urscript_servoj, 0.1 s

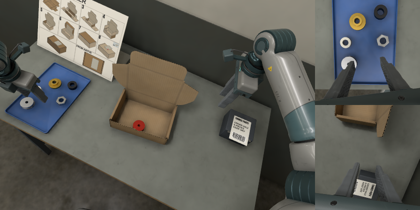R joints 95 47 -80 75 -88 103 -57, 692 -386 236, 0 5 -100, 100 -7 0, 39. L joints 91 53 -95 113 -98 81 -124, 592 285 96, 14 -1 -99, -8 -100 0, 61. Torso joints 661. Camera 266 -156 806, 51 -2 -86, 20 -97 14
servoj([1.6655, 0.8128, -1.3910, 1.3127, -1.5278, 1.7976, -0.9875]) # right
rq_move(177) # right
servoj([1.5900, 0.9258, -1.6570, 1.9670, -1.7049, 1.4164, -2.1628]) # left
rq_move(133) # left
set_torso([0.661])

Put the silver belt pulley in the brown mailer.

servoj([1.6656, 0.8123, -1.3909, 1.3118, -1.5278, 1.7974, -0.9880]) # right
servoj([1.5517, 1.0149, -1.6668, 1.9433, -1.7321, 1.3766, -2.2687]) # left
